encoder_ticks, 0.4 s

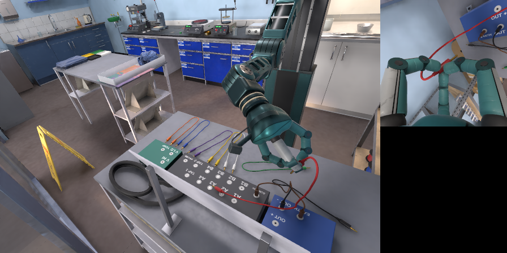R joints -3 49 52 59 -56 156, 696 212 1149, 5 69 -72, -87 -33 -37, 8, tips 0 -15 137, 8 5 134, -12 7 137. Torso joints 836. Base. Camera 1043 224 1503, -59 -54 -60, -59 79 -12
2014,2605,2639,2719,1414,3821,8,0,-15,137,8,5,134,-12,7,137,836,0,0,2048

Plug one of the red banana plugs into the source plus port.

2013,2607,2640,2717,1413,3824,0,0,-11,135,8,4,134,-8,4,133,828,0,0,2048
